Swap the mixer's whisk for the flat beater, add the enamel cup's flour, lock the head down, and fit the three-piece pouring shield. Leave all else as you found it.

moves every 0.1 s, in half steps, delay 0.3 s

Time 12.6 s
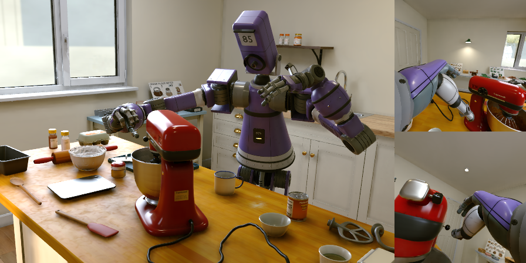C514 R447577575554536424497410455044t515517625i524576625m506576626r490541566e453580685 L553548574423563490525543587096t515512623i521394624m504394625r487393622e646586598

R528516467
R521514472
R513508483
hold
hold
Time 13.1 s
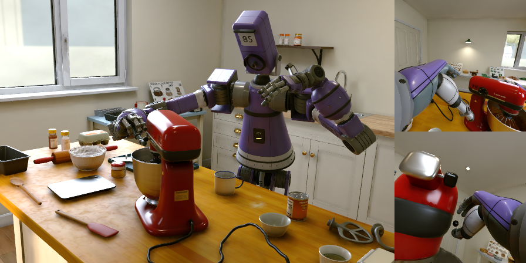C514 R455581565554536424497410456042t515518625i523575625m506575625r490541566e457583677 L553549574423563490525543587096t515512623i521394624m504394625r487393622e646586598

R498500501t500503500i500498500m500497500
Rt500505500i500495500m500495500
Rt500505500m500495500
Rt500505500i500495500m500495500
Rt500505500i500495500m500495500
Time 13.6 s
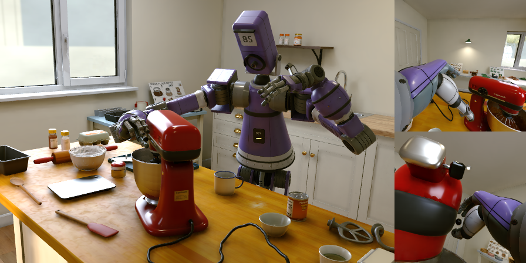C514 R456582563554536424497410456041t515518625i523575625m506575625r490541566e457584676 L553548574423563490525543587096t515512623i521394624m504394625r487393622e646586598

Rt500505500i500495500m500495500
Rt500505500i500495500m500495500
Rt500505500i500495500m500495500
Rt500505500i500495500m500495500
Rt499505500i500495500m500494500
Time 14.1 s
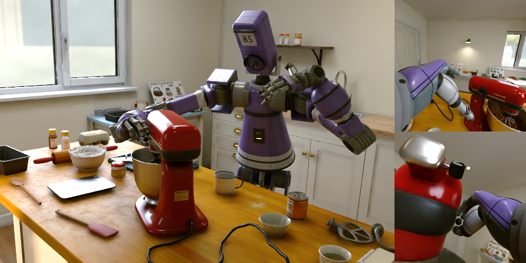C514 R456583563554536424497410456026t515526625i523567625m506567626r490541566e457584676 L553549574423563490525543587096t515512623i521394624m504394625r487393622e646586598

Rt500501500i500495500m500494500
Ri500495500m500494500
Rt500504499i500499500m500499499
Rt501513496i499497498m500497497r500500499
Rt502521493i499493497m500494496r500500497
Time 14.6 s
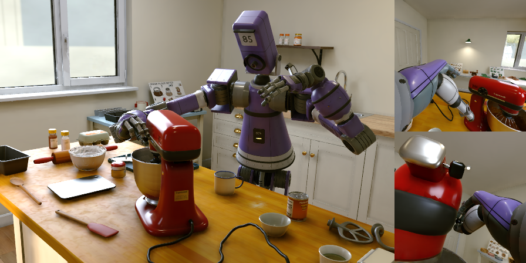C514 R456583563554536424497410456014t515531625i524560626m506559626r490541566e457584676 L553549574423563490525543587096t515512623i521394624m504394625r487393622e646586598

Rt502524491i498490496m500490495
Rt502522492i498489496r500500497
Rm499492496r500500497
Rm499493497
R500496503r500500497
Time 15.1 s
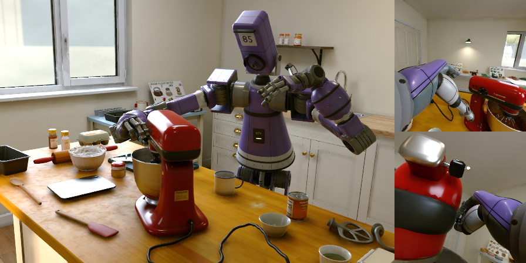C514 R456583563554536424497411455009t515534624i524559625m507556624r490541563e457584676 L553549574423563490525543587096t515512623i521394624m504394625r487393622e646586598

hold
R500494503m500494497r500501497
hold
hold
R504496492r500501498
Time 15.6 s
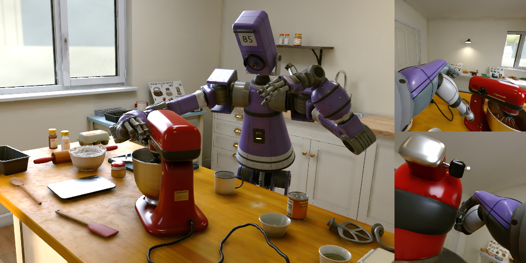C514 R457583563554536424497410456009t515533624i524559625m506555624r490541559e457584676 L553549574423563490525543587096t515512623i521394624m504394625r487393622e646586598

R507496480
R511496472
R512496469
R512496469
R510496473
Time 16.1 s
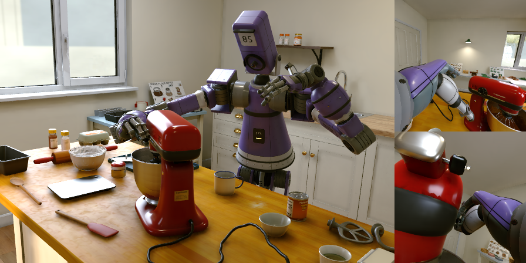C514 R457583561554536424497410456009t515533624i523558625m506555624r490542556e458584674 L553548574423563490525544587096t515512623i521394624m504394625r487393622e646586598

R507496482
hold
Rt503523492m500497499r499501500
hold
Rt502518495i499493498
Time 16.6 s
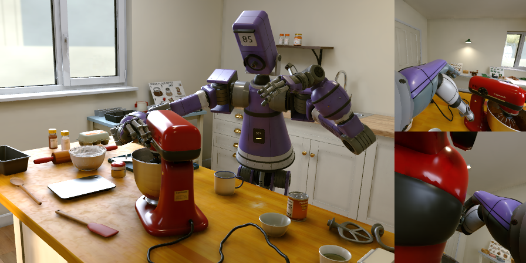C514 R459582554554536424497410456008t515532624i523557625m506554624r490542556e462583666 L553548574423563490525543587096t515512623i521394624m504394625r487393622e646586598

Rt501506498i500498499m500499499r501500500
Rt500499500i500501500m500501500r501499500
Ri500502500m500502500
Rt500500499i500503500m500503500
Ri500502500
Rt501501499i500502500m500502500
Rt501495500i500507501m500511501r500499503
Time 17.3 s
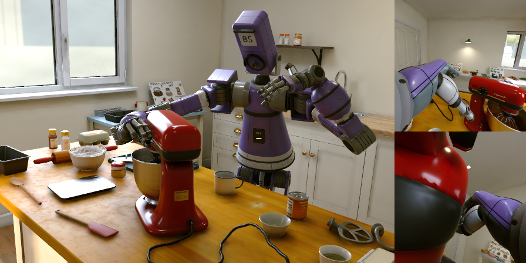C514 R459582554554536424497410456014t514528625i524559625m506556624r490542556e462583666 L553549574423563490525543587096t515512623i521394624m504394625r487393622e646586598

Rt501493500i500509501m500513501r500499505
Rr500500507
Rt500498500i500504500r500499506
Rt500501500r500499505
R498500507t500499500i500503500m500502500
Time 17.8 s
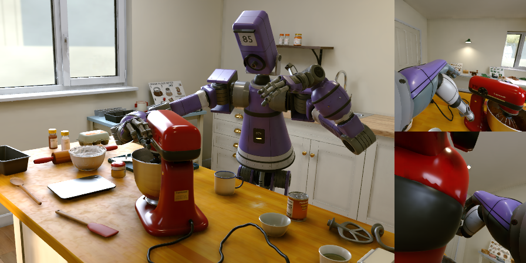C514 R460582554554536424497410456029t515523624i524567625m506567625r490541559e462583666 L553549574423563490525543587096t515512623i521394624m504394625r487393622e646586598

R483496535i500504500m500503500
R467492567i500503500r500500501
R459490585t500496500i500505500m500505500
R460490587497500500500t500497500i500502500m500502500
R466488582491500502500t500494500i500506500m500506500
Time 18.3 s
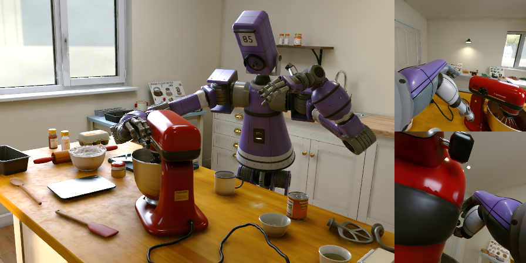C514 R457582559554536424497411455036t515521624i524572625m506572625r490540565e460583669 L553549574423563490525543587096t515512623i521394624m504394625r487393622e646586598

R472488583486502501500t500498500i500502500m500502500e481500576
R477486587477506499500t500493500i500507500m500507500e488504581
R481486586470506500500t500498500i500502500m500501500
R491484582468506501500t500493500i500507500m500506500
R501486576467508499500t500498500i500501500m500501500
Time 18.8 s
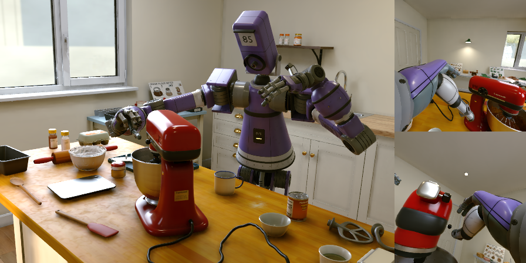C514 R448579582552530420497407462046t515516624i524578625m506578625r490540566e453583691 L553549574423563490525543587096t515512623i521394624m504394625r487393622e646586598

R521486569466508501500t500494500i500506500m500506500
R537488560468508501500
R552488546471506501500
R559490533474506499500t501499500i500500499m500501500
R554492512480504500500i500499500
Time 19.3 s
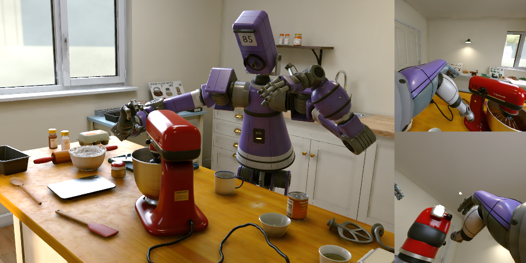C514 R448574602545506411496401491060t514510624i524584626m506584625r490540566e452585710 L553549574423563490525543587096t515512623i521394624m504394625r487393622e646586598

R540494493487502500500t500501500i500498500m500498500
R528496477493500500500
R521500467t500502500i500498500m500498500
R517498463t500504500i500498500
R515498464t500502500i500499500m500499500
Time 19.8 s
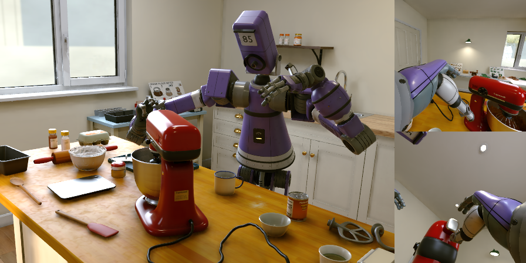C514 R460571606541490409495400509062t515508624i524585625m506585625r490540566e454588716 L553549574423563490525543587096t515512623i521394624m504394625r487393622e646586598

R511498477
hold
R500500500
Rt500502500i500497500m500497500
Rt500505500i500495500m500495500
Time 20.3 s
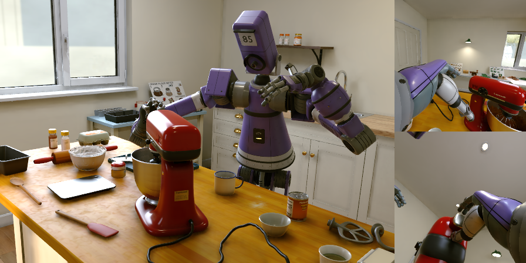C514 R464570598541490410496401509058t515510624i524583625m506584625r490540566e455593709 L553549574423564490525543587096t515512623i521394624m504394625r487393622e646586598

Ri500495500m500495500
Rt500505500i500495500m500495500
Rt500504500i500495500m500495500
Rt500504500i500495500m500495500
Rt500504500i500495500m500495500
Rt500504500i500495500m500495500
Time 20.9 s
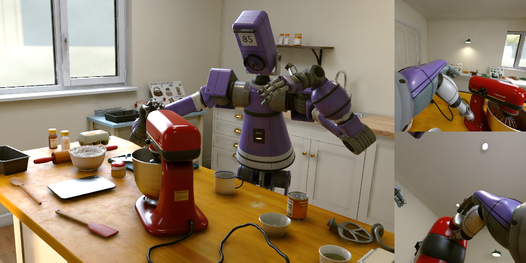C514 R464570598541490410496400509048t515515624i524578625m506578625r490540566e455593709 L553549574423563490525543587096t515512623i521394624m504394625r487393622e646586598

Rt500504500i500495500m500495500
Rt500504500i500495500m500495500
Rt500499500i500495500m500495500
Rt500499500i500495500m500495500
Ri500495500m501500500
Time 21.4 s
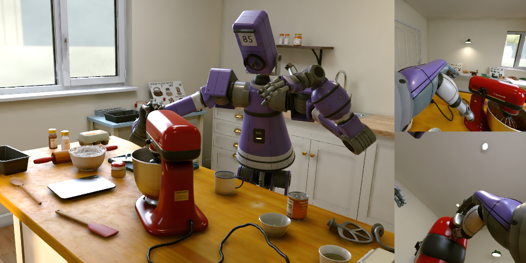C514 R464570598541490410496400509036t515519625i524570625m506570625r490540566e455593709 L553549574423563490525543587096t515512623i521394624m504394625r487393622e646586598

Rt500509499i500498499m500498499
Rt502523495i499493498m500492497r500500497
Rt503533490i498487495m499486494
Rt503533489i498484495m499485494
Rt503533489i497483494m499483493r500500497
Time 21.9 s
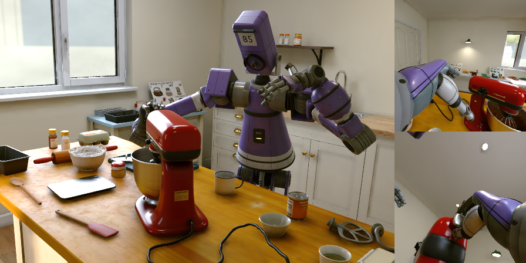C514 R464570599541490410495401509032t515519625i524565626m507567625r490540566e455593709 L553549574423563490525543587096t515512623i521394624m504394625r487393622e646586598

hold
R499500498r500500497
Rr500500497
hold
Rr500501497
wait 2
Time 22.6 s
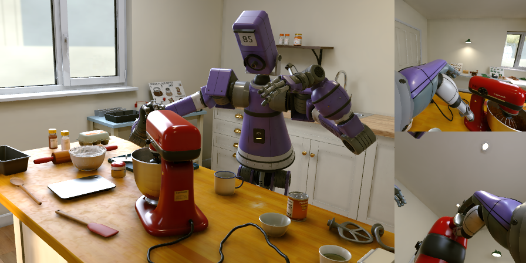C514 R464570598542490410496400509029t515522624i523565625m506566625r490540560e455593709 L553548574423563490525543587096t515512623i521394624m504394625r487393622e646586598

R501496494r499501499 L487504502493500498500t500499500i500501500m500501500r500501500
R501490492503500500500 L472506506485502496500t500498501i500502501m500502500r500502500
R502478486508500504500 L456510510476504495500t500495501i500503501r500502500
R506464478512500503500 L444514512470504493500t500498501m500502500r500502500
R511446467516500505500 L437518512465504493500m500502500
R515434457518500507500t503540488i499490497m499491496r500501499 L437518512465504493500i500501500m500502500r500502500
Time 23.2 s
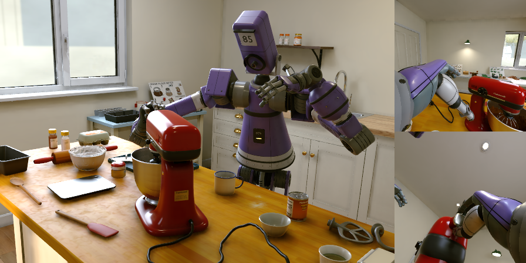C514 R464570598542491409496400508029t515521624i523564625m506565625r490542556e455593709 L550549575424564487526548584096t515511623i521396625m504395625r487394622e644587597

R518430450520500507500 L438520511468504494500t500499500m500502500
R520432443522500506500 L435520513467504492500t500498500i500501500m500502500r500503500
R522436442520500507500 L435520513467504492500t500495501i500502501r500502500
R522440439522502509500 L435520513467504492500t500498500i500502500m500502500r500502500
R522444436523502508500 L437522512468504494500t500496501i500503500
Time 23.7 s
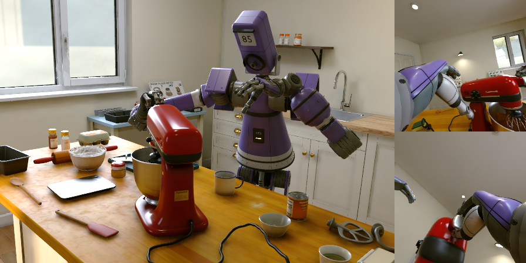C514 R466560593542510410502401490029t516515625i523559624m506559623r489543556e452584709 L534553579428563471533568565096t515509624i521398625m504398625r488397622e632590594

R526446434522500506500 L436520515468504494500t500499500i500501500m500502500r500502500e454510502
R525452432520500507500 L438520514468504494500i500498499m500502500e458506501
R526456431522500509500t503539488i498488495m500490495 L439518515467504492500i500496498m500503500r500503500
R528460430523502508500 L441520514467506492500i500496498r500502500
R528464427523502508500t502537489m500488495 L442516513468506494500t500498500i500496498m500502500r500502500
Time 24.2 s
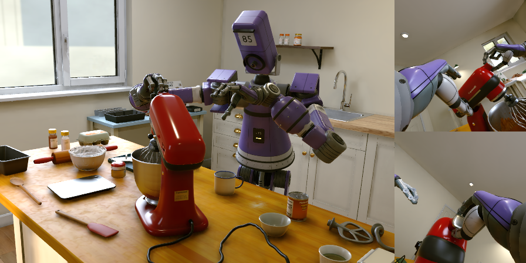C514 R470547580540533415510406468029t516517624i523560624m506561623r489543555e449569699 L516557583431557455540582541086t515504625i521405627m504400625r488400622e619594594

R528468427523500508500 L447516512468504494500
R529474429523500508500 L450516512467504492500t500498500i500493498m500501500
R529478431522502509500t502535489i499485494m499486493 L453516510467504492500t500490501i500498499m500504500
R527482435520502507500 L456514510468504494500t500501500i501496498m500501500e478494501
R523488443518500507500 L460512507468506494500e482490499
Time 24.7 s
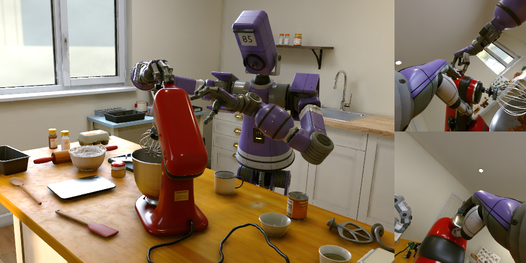C514 R476538565537554425517416448029t516519624i522562625m507563624r489543555e453546684 L500561587433545441547587513083t515502625i521405627m504403625r488403621e608596595

R521492455512500506500 L464510505468506494500
R515496469508502504500 L468512501467504492500t500502499m500499500
R511500482504500502500t503533491i497483494m499483492 L473508497468504491500
R507500492501500502500 L479506495474504495500i500496498
R506502498 L488506494480504497500t500494501m500502500
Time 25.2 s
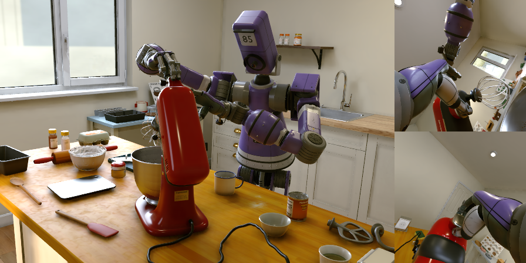C514 R481533551532570436522429434028t516520624i524564625m506564625r489543555e465531669 L488565588433531432553583485082t515502625i521405627m504405625r488403621e602596596

L495504496490502497500t499500500i500493498m500499500
Li500496498
L501498502500500500500i500496498m500499500
Lt500502500
L498500497t500499500m500502500r500502500
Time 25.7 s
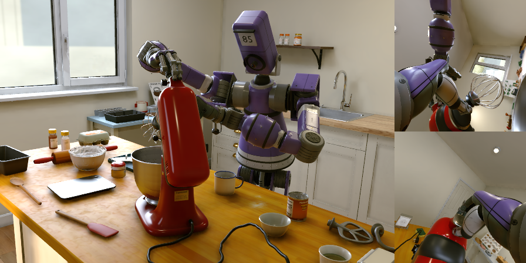C514 R481533548531572438523431431028t515521624i523565625m506565625r489543555e467529666 L484566587432520429557575467080t515499625i521405627m504405625r488403621e601594595

L484506482t500499500i500496498
Rt504531490i498481493m499481490 L468510467i500492498m500501500r500502500
L459514458t500491501i500497499m500503500r500502500
L459514458500502500500t500498500i500494498r500502500e469500508
L461514461t500499500i500503499r500502500e470498510
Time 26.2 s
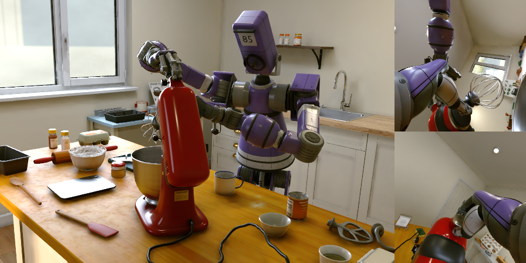C514 R481533548531572438523431431028t515521625i523565625m506565625r489543555e467529666 L482566586432520429557575467081t515501624i521405627m504405625r488404621e600594596

L467510465t500501499i500505499m500502500r500503500e470500510
L471510471t500499500i500504500m500501500e471504511
L478508477t501491500i500502501m500504500e477504509
L488502487t500499500i500502500m500501500e486500505
Lt500498500
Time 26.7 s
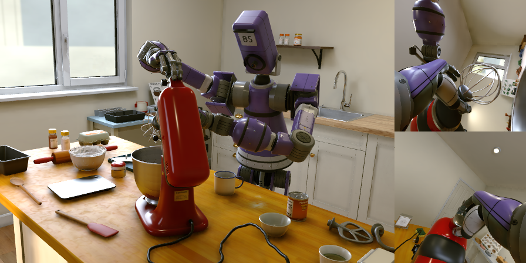C514 R482533548531572438523431431028t515521624i524564625m505565625r489543555e467529666 L472569575432519429557575466078t515498625i521403625m504408625r488407621e592595598

Lt500504500i500504499
Lt500498500i500501500m500503500r500503500
Lt500496500i500505500m500505500r500505500
Lt500496500i500506500m500505500r500505500
Lt500496500i500505500m500505500r500505500
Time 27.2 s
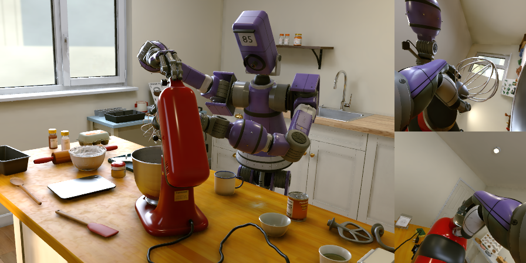C514 R482533548531572438523431431028t515521624i524564625m505565625r489543555e467529666 L469571572432520429557575466071t515495625i521408625m504410625r488409621e589595599

Lt500496500i500505500m500505500r500505500
Li500505500m500505500r500505500
Lt500496500i500505500m500505500r500505500
Lt500496500i500505500m500505500r500505500
Li501505500m500505500r500505500
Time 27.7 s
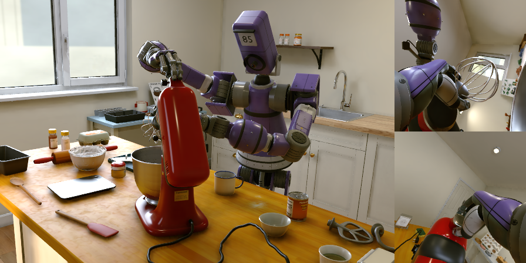C514 R482533548531572438523431431028t515521624i524564625m505565625r489543555e467529666 L469571572432520429557575466058t515489625i521415625m504418625r488417621e589595599

Rt505531491m501480489 Lt500496500i501500500m500505500r500505500
Lt500501500m499500500r500505500
Lt500489498i500507499m500503499r500503500
Lt501477495i499515498m500506498
Lt502467491i499520496m501509497r500504499
Lt502469492i500518497r500505499
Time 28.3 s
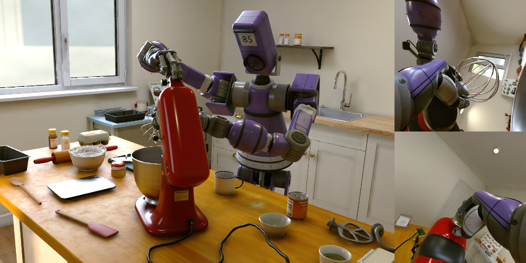C514 R481533548531572438523431431028t516521625i524564625m508565625r489543555e467529666 L469571572432520429557575466050t515486625i521418625m504423626r488424622e589595599

Lt502468491i500521496m501510498r500506499
hold
Lm500507499
Li499521496r501505499
L499500506
Rt505532490 L497502510
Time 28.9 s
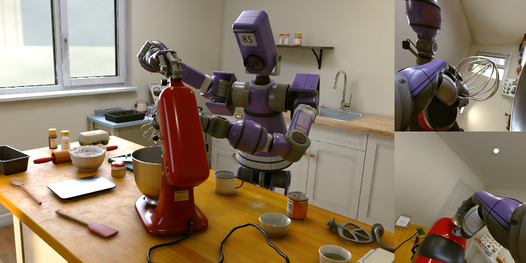C514 R481533548531572438523431431028t516521625i524564625m509564625r489543555e467529666 L469571571432520429557575467042t515482624i521421625m504429624r487426621e589595599

L496506515
L494510522
L492514526
Rt506534490 L491516529
L489516533
Rt507536489i497486494m496484491 L487518537
L486520542
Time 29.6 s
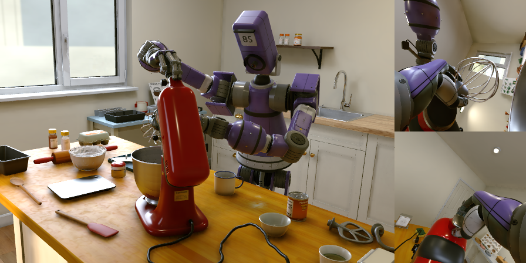C514 R481533549531572438523431431028t516518625i524562625m509562623r489543555e467529666 L468572572433519428557576467042t513482624i521421625m503428625r487426622e588597600

L489516536
L494512519t502475494i499515498m500503499r500502500
L497508512t501477495i499514498
Rt508533490i499483493
hold
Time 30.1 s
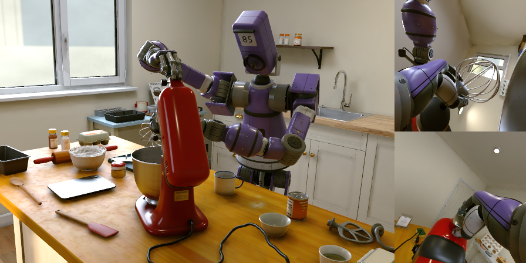C514 R482533549531572438523431432028t515520624i522563625m504563624r489543555e467529666 L466576579432520429557575466042t514482624i522422625m504429624r487427621e586600603

hold
L519494506510500503500t502474494i499517497m501504499r501503500
L544486510522498503500t503471493i499519497m501505499
L579482509534496502500t503468491i499520496m500506499r501504499
L605482504540494498500r501504499e583478461
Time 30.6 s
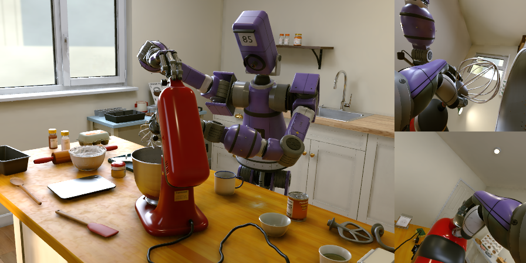C514 R482533548531572438523431432028t515520624i523563625m504563624r489543555e467529666 L466577581432520430557575467042t513482624i522421625m504429624r487427622e587602604

L619488496543492491500i498521496m500507498e595468460
L622496487542490486500e600462464
L617512476540490483500e600464474
L613522468540490480500e600462481
L608534460541490478500e599460489
